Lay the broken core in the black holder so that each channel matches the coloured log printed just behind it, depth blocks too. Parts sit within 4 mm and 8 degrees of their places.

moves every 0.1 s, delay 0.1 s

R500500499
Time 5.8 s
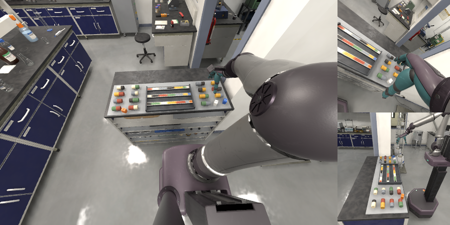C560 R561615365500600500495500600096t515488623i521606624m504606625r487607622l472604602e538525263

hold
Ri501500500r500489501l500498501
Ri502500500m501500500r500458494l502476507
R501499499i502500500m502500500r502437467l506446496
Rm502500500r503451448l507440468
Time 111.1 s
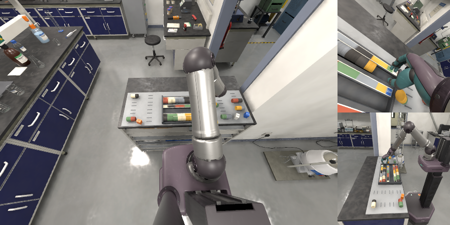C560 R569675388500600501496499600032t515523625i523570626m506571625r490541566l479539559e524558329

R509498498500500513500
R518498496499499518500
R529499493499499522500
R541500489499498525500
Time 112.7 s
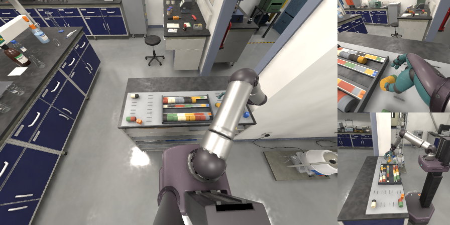C560 R601676380437577494491501600054t518510624i523579625m506579625r490541566l479539559e575581335

R498503502t491511499
hold
Rt492512499
R497503502t492513499
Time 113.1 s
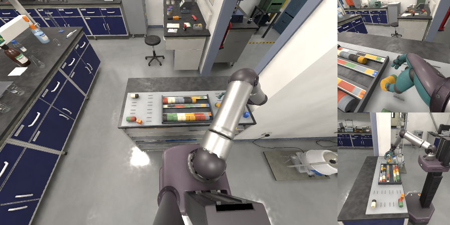C560 R601675380437577494491501600053t516511624i523579625m506579625r490541566l479539559e575581335

R497502502t492514499
R495501501503504497500
R493500499504508494500t492513499
R488500494506519489500t492513499
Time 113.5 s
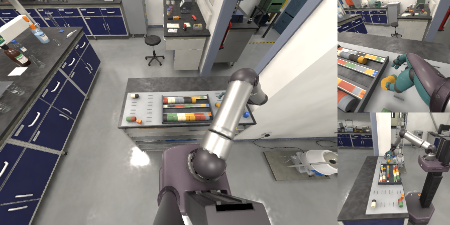C560 R601675380437578495492501600051t515513624i523579625m506579625r490541566l479539559e574581334

R482500488507531485500e461456493
R479502484507538481500t492512498e451453492
R479504484505538478500e452456488
R481506484503535477500t494508498e454465489
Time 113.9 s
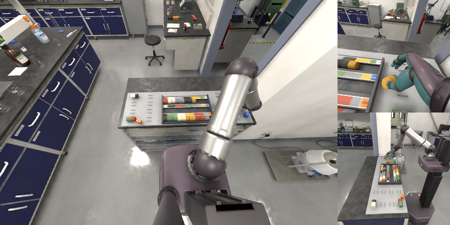C560 R597674378451586518522493597046t513518625i523579625m506579625r490541566l479539559e563567332

R484506487501529474500t497506499
R486506490499523470500t500503499
R489504493498517467500t502499500
R491503495497514465500t503497500e405531518
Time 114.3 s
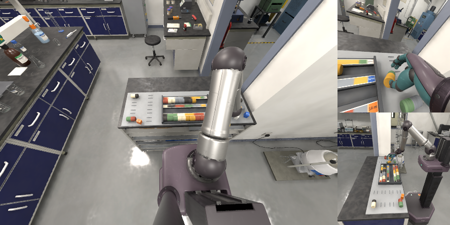C560 R593676374488594533552478583041t508523623i523579625m506579625r490541566l479539559e545558330

R494501497498512465500t504497501e398546515
R494500498498512465500t504497501
R495500498499511466500t504497501
R495500499499510467500
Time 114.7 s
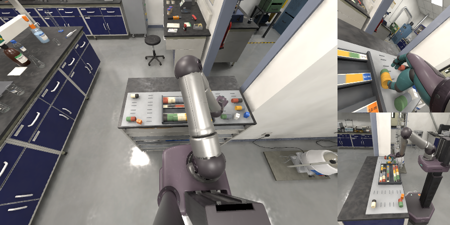C560 R593677373531591529551459575046t512518624i523579625m506579625r490541566l479539559e513571335

R495501499499509471500t502499500
R496501499500508475500
R497501499500506481500t501500500
R498501499500505486500t500499500
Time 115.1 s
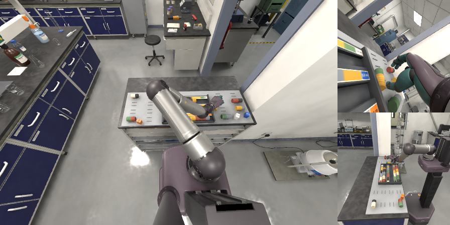C560 R593677373563574523541442571048t515516624i523579625m506579625r490541566l479539559e485597330

R499500498500503492500
R500500499500502495500
hold
hold
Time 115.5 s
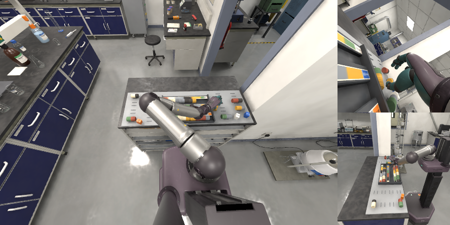C560 R593676373573565520537437569049t515515624i523579625m506579625r490541566l479539559e477609325

hold
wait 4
R502500499
hold
hold
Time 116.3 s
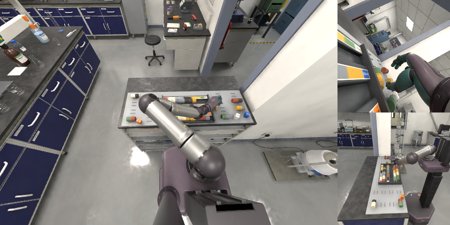C560 R593676373574564520536437569049t515515624i523579625m506579625r490541566l479539559e476610325

hold
R501500499500498501500
R502499499499494502500
R505499499497487504500e527475521
R507498500496479507500e544467531
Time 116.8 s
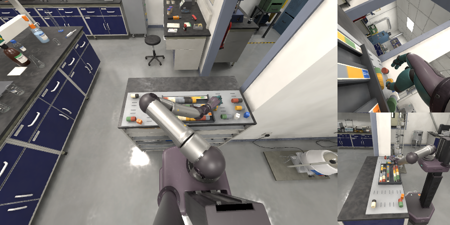C560 R593677373573565522535438570049t515515624i523579625m506579625r490541566l479539559e478609326

R508499501494472510500
R508499501492468513500
R508499501489465514500
R509499502486462515500
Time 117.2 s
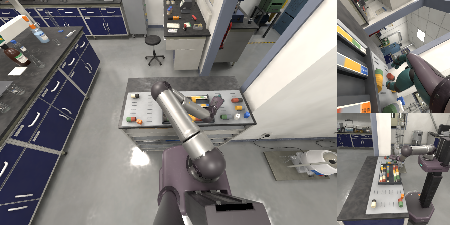C560 R594676375558573536518445582049t515515624i523579625m506579625r490541566l479539559e494599336

R511499503483459515500e571497525
R512498504480456514500e570505520
R512498504476452512500e565515516
R513498505473448509500
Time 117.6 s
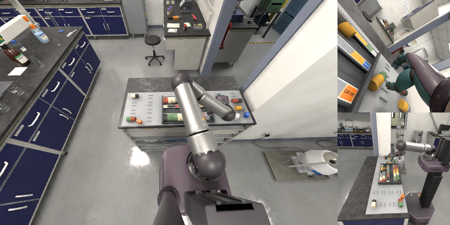C560 R596677377526587541483462591049t515515624i523579625m506579625r490541566l479539559e517597346

R513499505472446505500
R511500506473448501500e554512503
R509502505477454499500e546497498
R507502505483462497500e538489496
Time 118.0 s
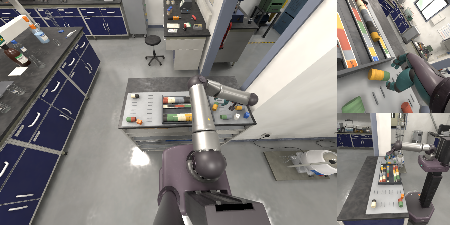C560 R598678379500598518432487572049t515515624i523579625m506579625r490541566l479539559e537603349

R505502503490474497500e524491496
R502501502495485498500e512497498
hold
hold
